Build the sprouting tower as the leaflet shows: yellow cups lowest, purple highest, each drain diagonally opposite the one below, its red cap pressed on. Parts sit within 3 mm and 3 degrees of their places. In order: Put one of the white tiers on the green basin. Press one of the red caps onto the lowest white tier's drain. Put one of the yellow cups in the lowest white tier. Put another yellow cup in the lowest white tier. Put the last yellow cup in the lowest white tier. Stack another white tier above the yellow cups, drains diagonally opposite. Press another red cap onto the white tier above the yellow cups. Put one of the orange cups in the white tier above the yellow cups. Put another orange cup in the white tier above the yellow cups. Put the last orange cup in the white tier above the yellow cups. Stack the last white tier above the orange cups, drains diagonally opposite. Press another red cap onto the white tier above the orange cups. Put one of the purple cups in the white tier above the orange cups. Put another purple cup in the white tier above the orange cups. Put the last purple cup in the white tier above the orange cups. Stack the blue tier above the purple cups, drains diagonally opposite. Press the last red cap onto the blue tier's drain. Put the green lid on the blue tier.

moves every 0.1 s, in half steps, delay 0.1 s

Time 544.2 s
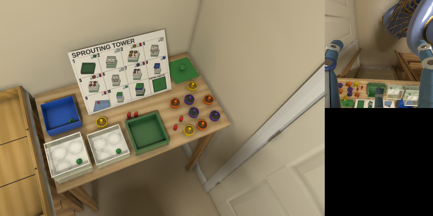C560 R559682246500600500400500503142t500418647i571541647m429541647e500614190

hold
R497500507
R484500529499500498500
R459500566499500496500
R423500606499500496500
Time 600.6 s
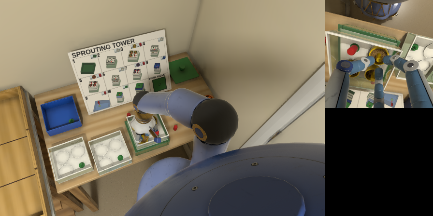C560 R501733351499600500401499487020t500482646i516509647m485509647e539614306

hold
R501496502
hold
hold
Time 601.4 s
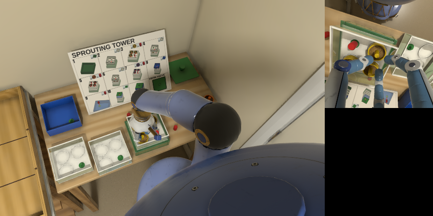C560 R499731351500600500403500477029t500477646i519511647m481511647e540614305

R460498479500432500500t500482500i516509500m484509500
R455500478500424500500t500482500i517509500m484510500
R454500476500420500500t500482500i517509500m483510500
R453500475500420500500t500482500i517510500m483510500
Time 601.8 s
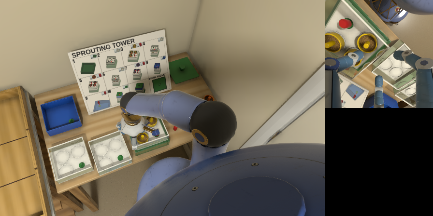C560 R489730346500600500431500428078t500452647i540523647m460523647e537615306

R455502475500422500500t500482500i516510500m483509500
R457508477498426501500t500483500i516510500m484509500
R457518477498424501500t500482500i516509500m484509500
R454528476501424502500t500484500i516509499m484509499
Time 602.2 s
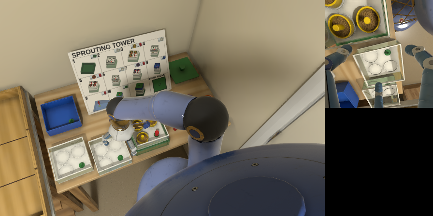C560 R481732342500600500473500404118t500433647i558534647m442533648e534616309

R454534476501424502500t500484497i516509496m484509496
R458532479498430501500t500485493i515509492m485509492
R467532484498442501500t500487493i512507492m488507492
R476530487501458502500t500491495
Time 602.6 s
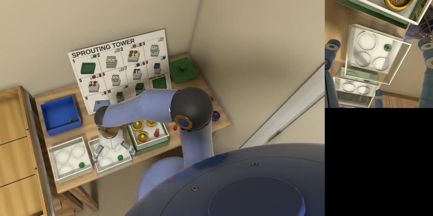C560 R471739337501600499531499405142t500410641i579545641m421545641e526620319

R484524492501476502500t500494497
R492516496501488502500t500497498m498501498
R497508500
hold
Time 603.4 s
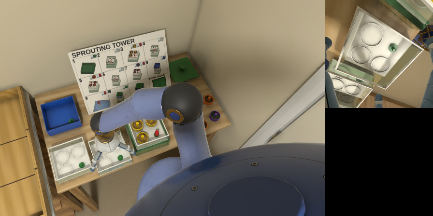C560 R469743336500600500542500409142t500404638i583548638m417548638e523621322

R502520499
R502530499
R502534499
R500526500
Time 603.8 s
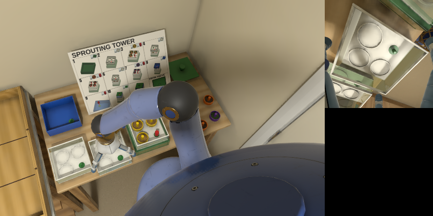C560 R469748335500600500542500409142t500404638i583548638m417548638e521623324

R500516500
hold
hold
hold
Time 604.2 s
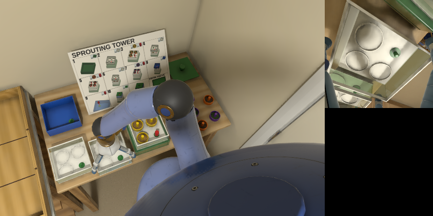C560 R469751335500600500542500409142t500404638i583548638m417548638e519625326

Rt500506504i495497504m503498503
R500500500
Rt500506504m504498503
Rt500504503i499500500m505498504
Rt500503502i500500499m501500500
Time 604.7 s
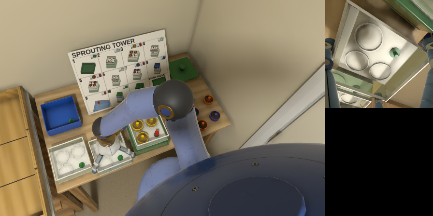C560 R469751335500600500542500409142t500410642i580546641m419546640e519625326

Rt500501500
Rt500504501i490494505m509495504
Rt500510504i481489509m518490508
Rt500516505i475486510m524486510
hold
Ri477490508m522489508
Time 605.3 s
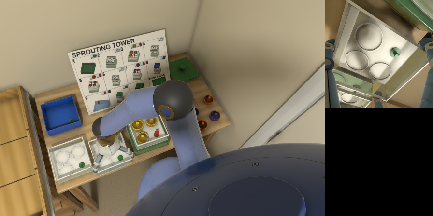C560 R469751335500600500542500409142t500416644i577543642m423543642e519624325

Rm522490508
hold
R500496500
R500486500
R501466502500504500500
R502442503500508500500
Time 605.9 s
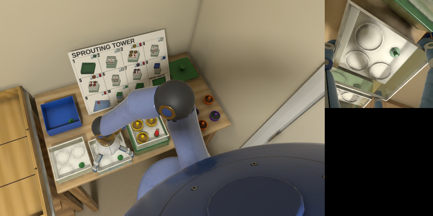C560 R469748335500600500541500409142t500416644i577543642m423543642e521623324

R506420505500516500500
R510404507500526500500
R513406511500536500500
R516426513500544500500
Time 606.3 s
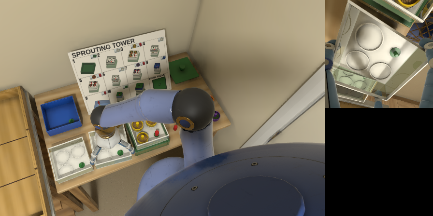C560 R471730337500600500524500403142t500416644i577543642m423543642e531617313

R520454518499552498500
R523476518497560500500i476491508m522491508
R527490520500564500500
R527496520500566500500
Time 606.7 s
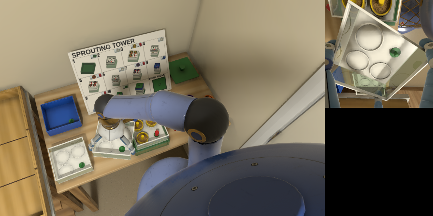C560 R476723340500600500482500402142t500416644i576543642m423543642e535615307

R525498521500566500500
R525498521500568500500
R527498520499566498500
R528496522500568497500m523492508
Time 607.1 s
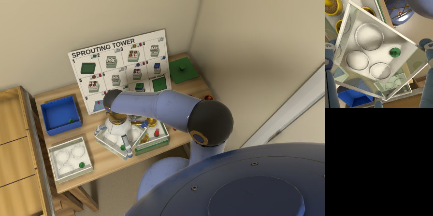C560 R481723344499600500442499418142t500416644i576543642m423543642e536615306

R526498523502568499500
R528498522500570500500
R530498521500572500500
R529496524502572499500
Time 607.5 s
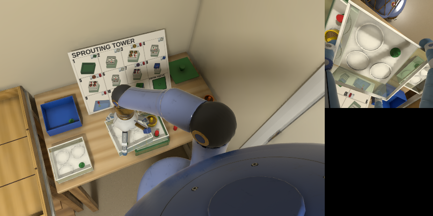C560 R487723349500600500409500458142t500416644i576543642m423543642e538615305

R529496524502572499500
R528496522500574500500
R531496522500574500500
R531496522500576500500
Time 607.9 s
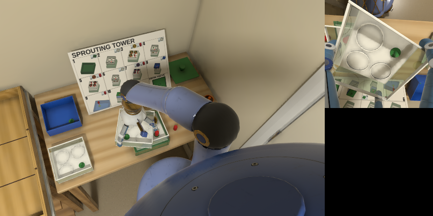C560 R494722355500600500402500517142t500417644i576543642m423543642e539614305

R531498522500576500500
R531498522500576500500i476492508m523493508
R530498525502576499500
R529496524502572499500
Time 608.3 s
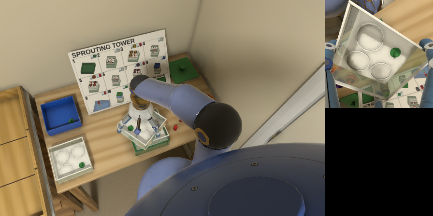C560 R500722360500600500426500568142t500417644i576543642m423544642e540614305

R524500520500562500500
R520504515500550500500
R514508510500536500500
R509510506500522500500
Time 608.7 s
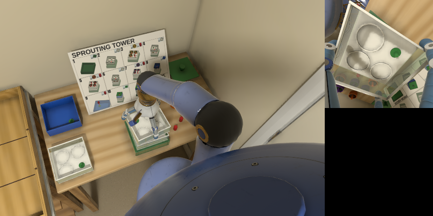C560 R504723363500600500455500589142t500417644i576544642m423544642e541614306

R505508504500510500500
hold
hold
R499498498500500500500
hold
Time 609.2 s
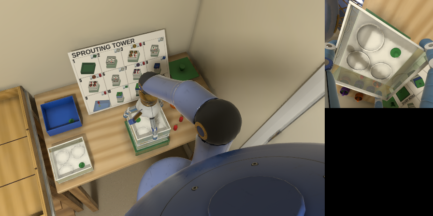C560 R505725363500600500461500592142t500417644i576544642m423544642e540614307

R500498500t500510503i475492508m524493508
R500502500
R500506500
R498512501
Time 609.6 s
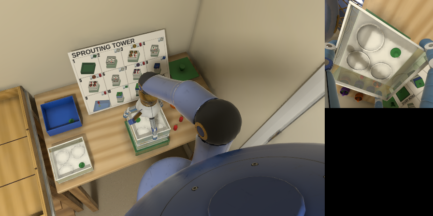C560 R505725363500600500462500592142t500417644i576544642m423544642e540615307

R500514503
R500514500
R500510500
R500506500
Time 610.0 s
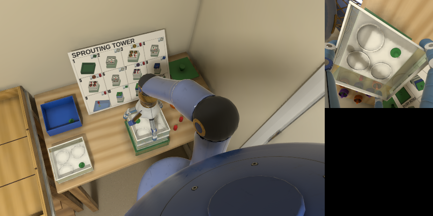C560 R505728364500600500461500592142t500417644i576544642m423544642e539615310

hold
Rt500509503i474493508m525494508
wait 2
Rt500504502i487496505m512497505
Rt500500499i500500501m500500501
Rt500499500i501500500m499500500
Rt500499499i501500499m500500499
Rt500498499i500500499m500500499
Rt500497498i501501498m499501498
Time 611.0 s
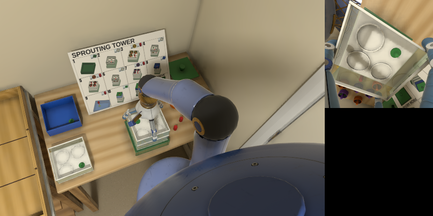C560 R505729364500600500461500592142t500415643i579545640m420545640e539615310

Rt500487492i508506494m492506494
Rt500487492i511507492m490507492
Rt500490494i508505495m493505495
Rt500495498i502501499m499501499
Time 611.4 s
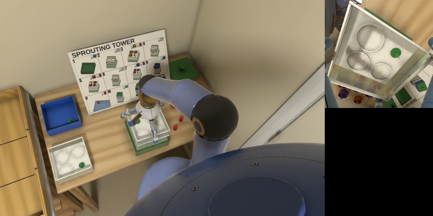C560 R505729364500600500461500592142t500402636i588551634m412551634e539615310

Rt500498499i498499501m502499501
hold
R500496500
R500488500
R500474500
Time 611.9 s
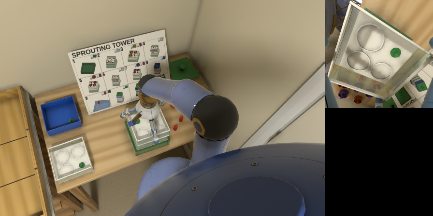C560 R505728364500600500461500592142t500401635i586550635m414550635e539615310

R500460500
R500458500
R500466500
R501480502
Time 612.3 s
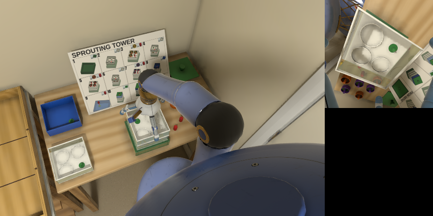C560 R505720363500600500461500592142t500400635i586550635m414550635e541614304

hold
R500498500
hold
hold
R495500503500506500500t500504504i495497504m504497504
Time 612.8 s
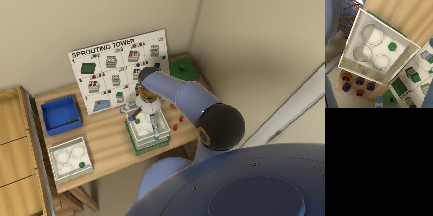C560 R505719364500600500461500592142t500400635i586550635m414550635e541614304

R491498509502512499500t500510508i490494508m509494508
R483494517500520497500t500512508i490494508m509494508
R476492525500530497500t500513508i490494508m510494508
R469492532500540497500t500511505i490495506m511494506
